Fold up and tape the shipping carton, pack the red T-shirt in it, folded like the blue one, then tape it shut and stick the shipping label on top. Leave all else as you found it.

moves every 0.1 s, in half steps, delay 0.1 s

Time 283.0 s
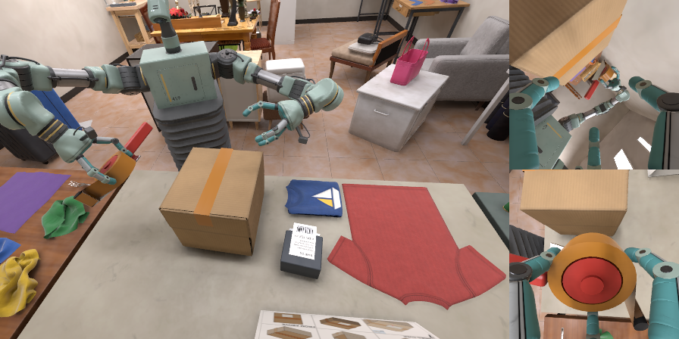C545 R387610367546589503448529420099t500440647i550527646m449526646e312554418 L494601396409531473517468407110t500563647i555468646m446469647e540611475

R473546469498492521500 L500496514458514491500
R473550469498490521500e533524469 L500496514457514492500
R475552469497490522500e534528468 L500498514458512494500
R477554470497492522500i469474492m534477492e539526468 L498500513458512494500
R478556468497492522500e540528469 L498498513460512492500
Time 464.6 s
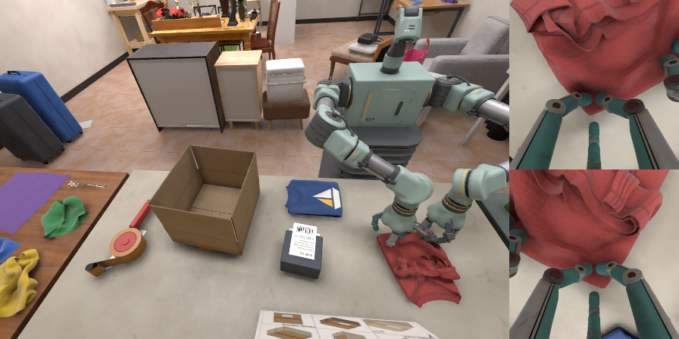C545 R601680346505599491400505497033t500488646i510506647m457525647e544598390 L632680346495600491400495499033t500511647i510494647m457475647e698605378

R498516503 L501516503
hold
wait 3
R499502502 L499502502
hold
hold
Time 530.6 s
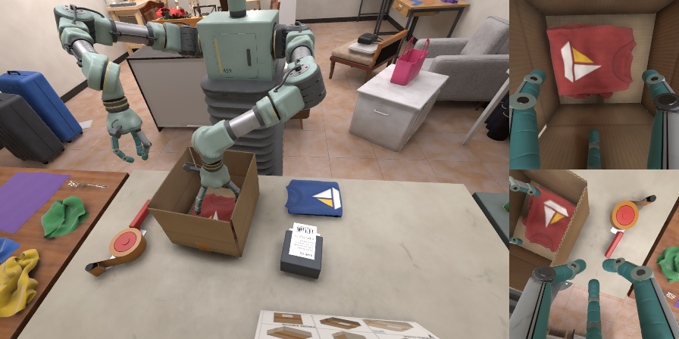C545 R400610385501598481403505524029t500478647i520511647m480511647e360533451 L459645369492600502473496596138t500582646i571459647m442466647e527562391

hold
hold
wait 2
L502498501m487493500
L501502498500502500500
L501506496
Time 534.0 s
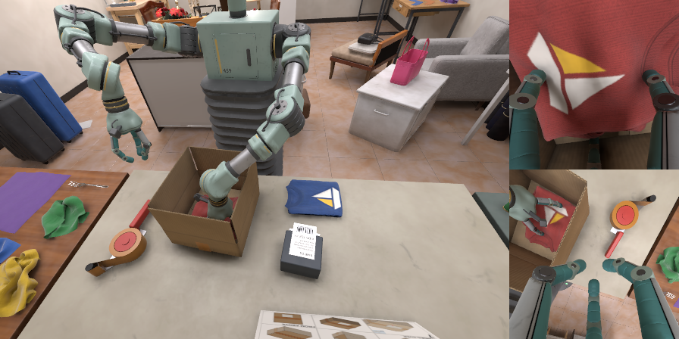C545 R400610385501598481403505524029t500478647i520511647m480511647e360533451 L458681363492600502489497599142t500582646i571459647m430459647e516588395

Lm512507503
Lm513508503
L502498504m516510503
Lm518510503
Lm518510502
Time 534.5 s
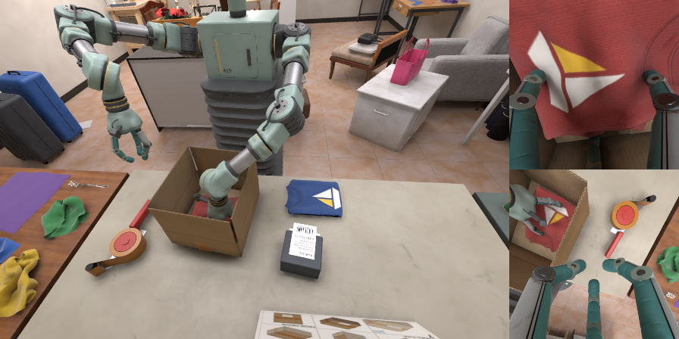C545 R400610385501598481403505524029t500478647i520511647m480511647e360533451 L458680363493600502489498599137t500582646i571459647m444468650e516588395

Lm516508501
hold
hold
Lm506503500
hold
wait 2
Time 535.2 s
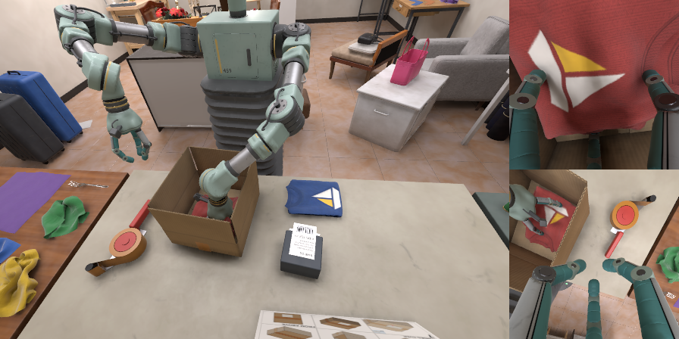C545 R400610385501598481403505524029t500478647i520511647m480511647e360533451 L458680363493600501489498599127t500582646i571459647m457475651e516588395

Lm505503500
L504498505
L505492503m506503500
L508484503m507504499
L512472503m507504499
L515464506500498500500
L516462508500496500500
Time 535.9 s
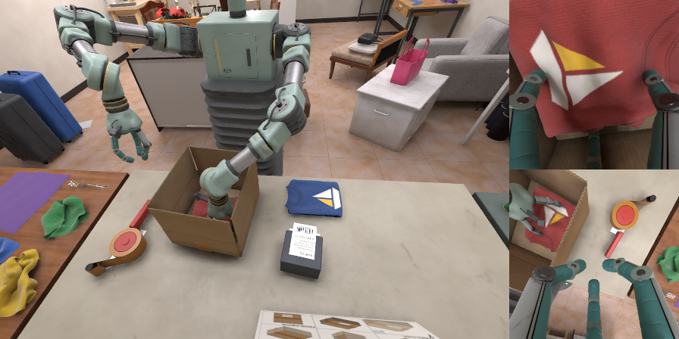C545 R400610385501598481403505524029t500478647i520511647m480511647e360533451 L458678363492600502489497599121t500582646i571459647m464479651e518586394

L515464510
L501504503500502500500
hold
L496518499500502500500
hold
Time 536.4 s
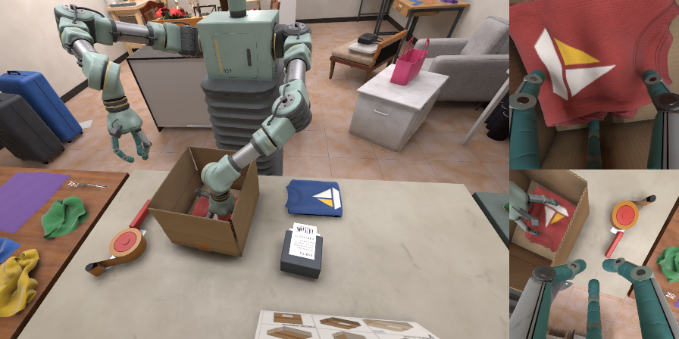C545 R400610385501598481403505524029t500478647i520511647m480511647e360533451 L460676364492600502489497599119t500582647i571459647m467480650e520584393

L501498503
hold
L502496504t500492500i491505500m471484496
L503494507t500498500i498501500m464480496
L503492509500498500500t500502500i502499499m467481496
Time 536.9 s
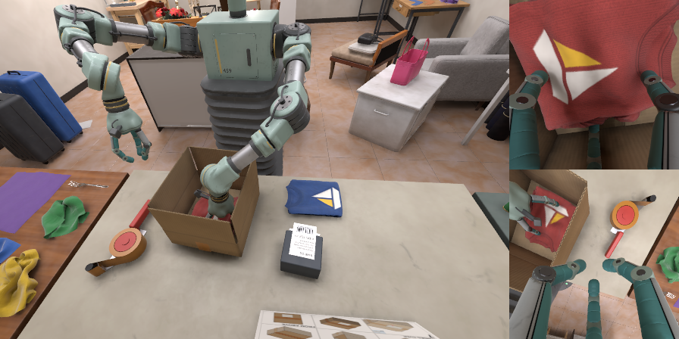C545 R400610385501598481403505524029t500478647i520511647m480511647e360533451 L459676364492600502489497599127t500577647i566462647m446469650e519584394

L505488518500496500500m483490497
L505484525500494500500i503498500
L505480532502492501500
L504480537502492501500
L506482538502490501500
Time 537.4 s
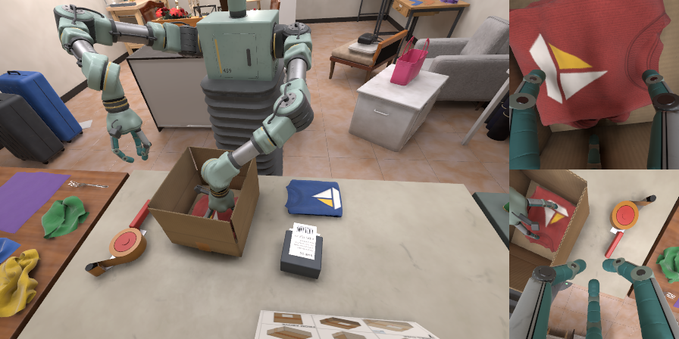C545 R400610385501598481403505524029t500478647i520511647m480511647e360533451 L459673369492600502484497599142t500582647i572459647m429459647e523581393

L506486538500490500500
L505490535500490500500
L506492531500490500500
L504494527502490501500
L503494524502490501500
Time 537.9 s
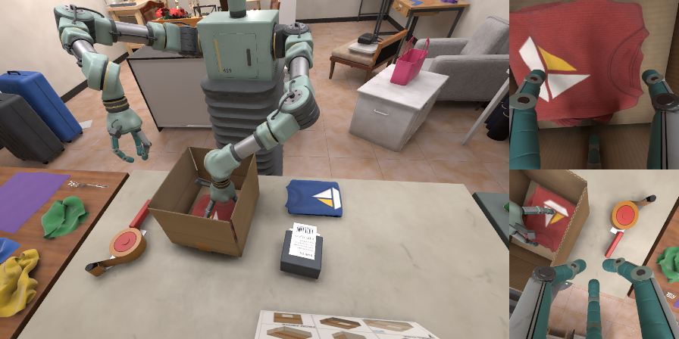C545 R400610385501598481403505524029t500478647i520511647m480511647e360533451 L460672375492600501477497597142t500582647i571459647m429459647e526579392

L503496521502490501500
L503502517500492500500
L505516513
L507530512
L507538507
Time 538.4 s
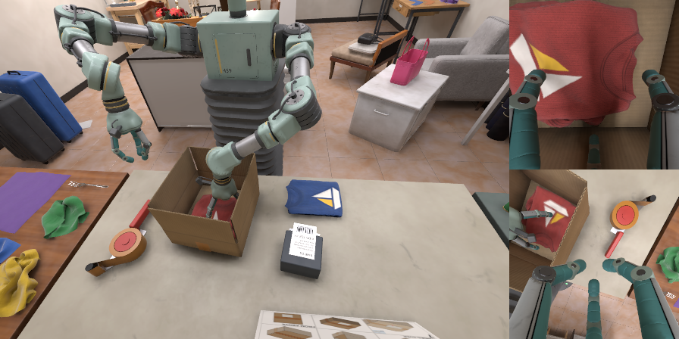C545 R400610385501598481403505524029t500478647i520511647m480511647e360533451 L460674379491600501472496596142t500582647i571459647m429459647e526581392

L505538506
L507530505
L503518502500500500500
L503508502
hold
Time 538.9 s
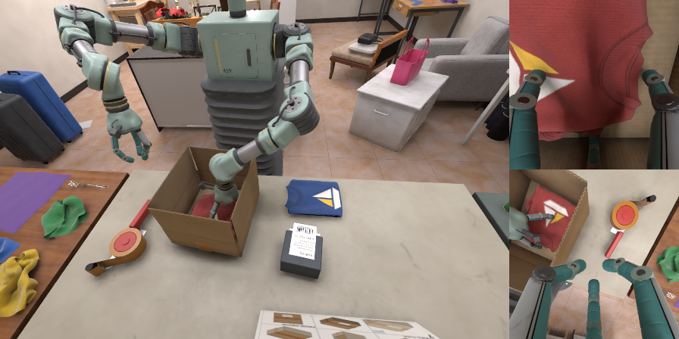C545 R400610385501598481403505524029t500478647i520511647m480511647e360533451 L461680379492600502472496596142t500582647i571459647m429459647e526585393

hold
Lm503502500
Lm506503501
Lm514508505
Lm515509504
Lm513508503
Lm512507502
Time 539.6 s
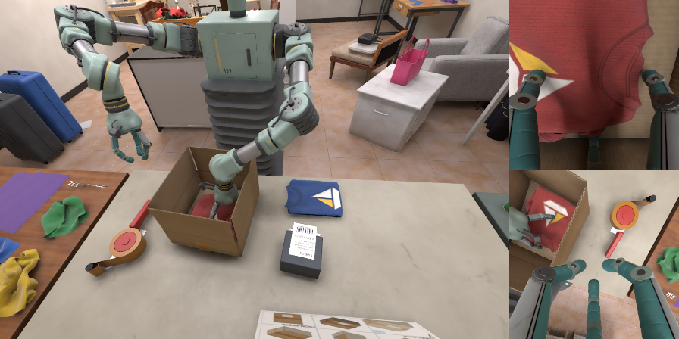C545 R400610385501598481403505524029t500478647i520511647m480511647e360533451 L461680379492600502472496596139t500582647i572459647m441466650e526585393

Lm513508501
Lm514508501
Lm513508500
Lm511506499
Lm507504499
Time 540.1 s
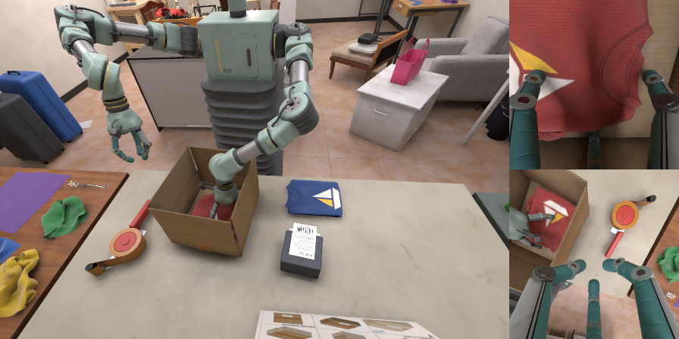C545 R400610385501598481403505524029t500478647i520511647m480511647e360533451 L461680379492600501472496596128t500582647i572459647m455474651e525585393

Lm505502499
Lm504502499
Lm504502499
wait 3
L503496502
L503494502
L504492501
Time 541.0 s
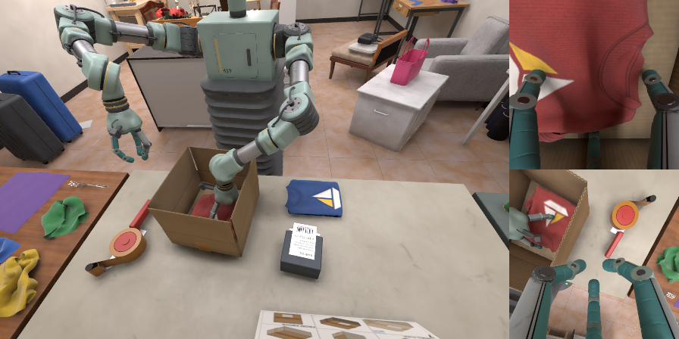C545 R400610385501598481403505524029t500478647i520511647m480511647e360533451 L461680379492600502472496596121t500582647i572459647m465479649e526585393

L504492501
hold
hold
hold
Lm494497497
Lm482490500
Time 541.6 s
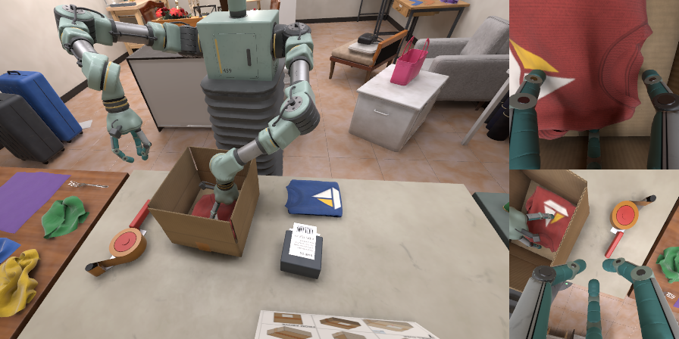C545 R400610385501598481403505524029t500478647i520511647m480511647e360533451 L461679379492600502472496596121t500582647i572459647m465479649e526585393

Lm483490500
Lm483490499
Lm485491498
Lm488493498
hold
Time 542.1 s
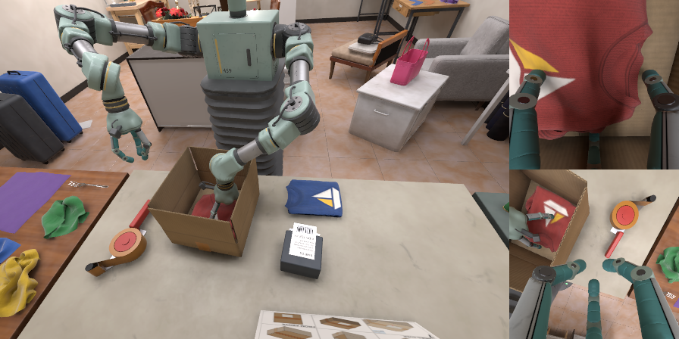C545 R400610385501598481403505524029t500478647i520511647m480511647e360533451 L461679379492600502472496596141t500582647i572459647m439464648e526585393

hold
hold
L503488502
L503478502
L503462502
L502450501
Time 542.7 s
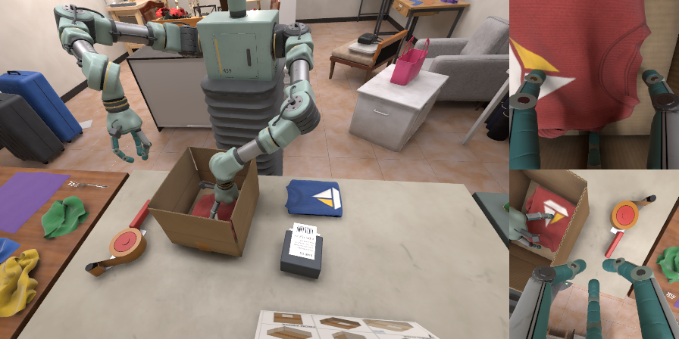C545 R400610385501598481403505524029t500478647i520511647m480511647e360533451 L462678379492600502472496596142t500582647i571459647m436463647e526584393

L502444501500502500500
L501446498500504500500
L501452496500508500500
L498460489500510500500
L495464479500512500500
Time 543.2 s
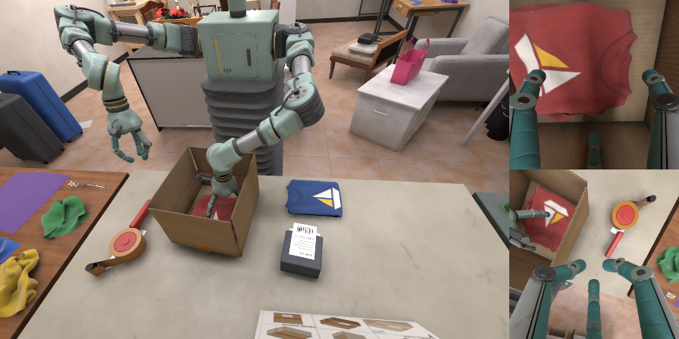C545 R400610385501598481403505524029t500478647i520511647m480511647e360533451 L461668378492600502474496596142t500582647i571459647m436463647e528577391

L491470470499512502500
L488472461499512502500
L487478455497512501500
L487482455498512499500
L488488458500512500500
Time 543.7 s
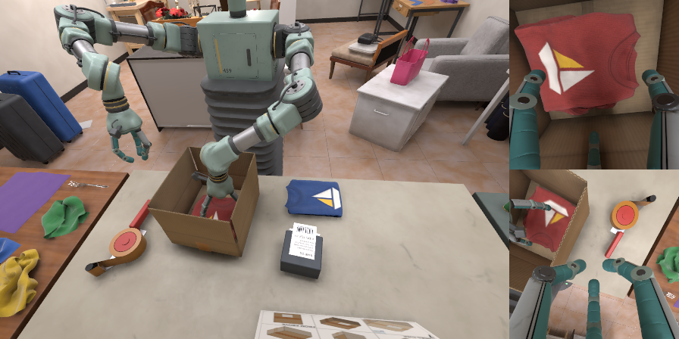C545 R400610385501598481403505524029t500478647i520511647m480511647e360533451 L459662371491600502483497598142t500582647i571459647m436463647e526573391

L490492464499508502500
L495496475499506502500
L499496487
hold
hold
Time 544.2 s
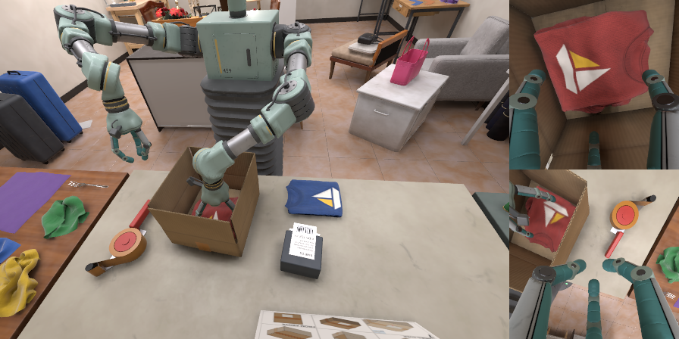C545 R400610385501598481403505524029t500478647i520511647m480511647e360533451 L457661364491600502489497599142t500582647i571459647m436463647e521574392

hold
L503502502m493496500
L503510502
L504524505500498500500
L505534506
L505542506
